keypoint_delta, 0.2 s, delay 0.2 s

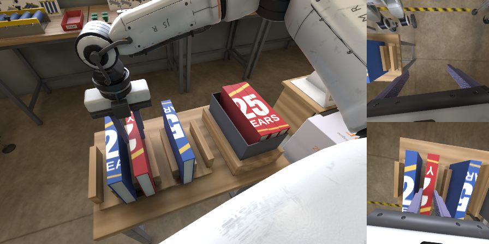R -141 387 280, 0 100 0, 95 0 32, 34. L -524 259 140, 0 100 0, -88 0 -47, 128. Base. Head -28 49. Camera 559, 0 76 65, 100 0 0

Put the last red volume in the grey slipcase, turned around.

R500475500532499510468499489 L500500500 B500500500 E500500
